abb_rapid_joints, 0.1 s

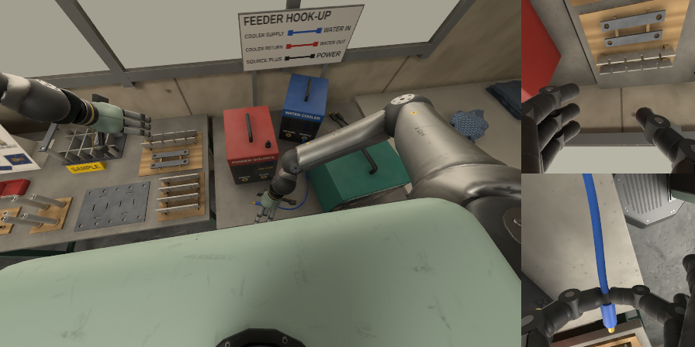R joints 71 31 -119 116 -43 -28 -1, 321 -54 108, 0 26 -97, -96 28 7, 3, tips 0 -13 129, 23 82 143, 0 8 130, -23 79 145. L joints 114 73 -114 119 -59 -9 29, 563 338 402, 48 -13 -87, 25 97 0, 59, tips 0 39 145, 23 -38 147, 0 -38 146, -23 -38 147. Torso joints 937. Base. Camera 117 -8 843, 44 -7 -90, -15 -99 0
T_ROB_R: MoveAbsJ [70.5,31.2,-119.4,115.9,-42.7,-28.3,-1.2], vmax, fine, tool0;
T_ROB_R: g_MoveTo 3.0;
T_ROB_R: Set_thumb [0.0,-13.1,128.6];
T_ROB_R: Set_index [23.0,82.2,143.4];
T_ROB_R: Set_middle [0.0,7.6,130.3];
T_ROB_R: Set_ring [-23.0,79.1,144.9];
T_ROB_L: MoveAbsJ [114.1,72.9,-114.3,118.7,-59.3,-9.5,28.9], vmax, fine, tool0;
T_ROB_L: g_MoveTo 59.4;
T_ROB_L: Set_thumb [0.0,39.1,145.0];
T_ROB_L: Set_index [23.0,-38.3,146.6];
T_ROB_L: Set_middle [0.0,-38.0,146.4];
T_ROB_L: Set_ring [-23.0,-37.6,146.8];
Set_torso [937.1];
Set_base [0.0,0.0,0.0];

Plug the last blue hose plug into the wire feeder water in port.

T_ROB_R: MoveAbsJ [69.5,38.1,-120.5,121.3,-41.4,-32.0,4.0], vmax, fine, tool0;
T_ROB_R: g_MoveTo 0.0;
T_ROB_R: Set_thumb [0.0,-4.1,123.5];
T_ROB_R: Set_index [23.0,79.1,144.4];
T_ROB_R: Set_middle [0.0,-7.4,121.3];
T_ROB_R: Set_ring [-23.0,77.1,144.9];
T_ROB_L: MoveAbsJ [114.2,72.9,-114.3,118.8,-59.5,-9.4,29.0], vmax, fine, tool0;
T_ROB_L: g_MoveTo 59.8;
T_ROB_L: Set_thumb [0.0,39.1,144.8];
T_ROB_L: Set_index [23.0,-38.0,146.6];
T_ROB_L: Set_middle [0.0,-37.7,146.1];
T_ROB_L: Set_ring [-23.0,-37.8,146.8];
Set_base [-0.1,0.0,0.0];
